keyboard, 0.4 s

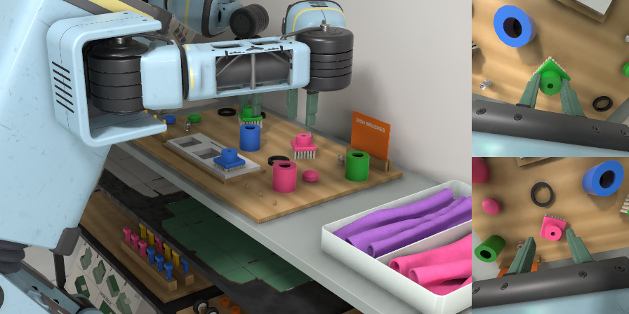R 143 505 1460, 0 100 1, -57 0 82, 51. L 35 534 1602, 2 100 1, -68 1 73, 33. Base. Camera 612, 0 38 92, 100 0 0

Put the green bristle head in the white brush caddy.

L> a76 r9 s50 q11 x8
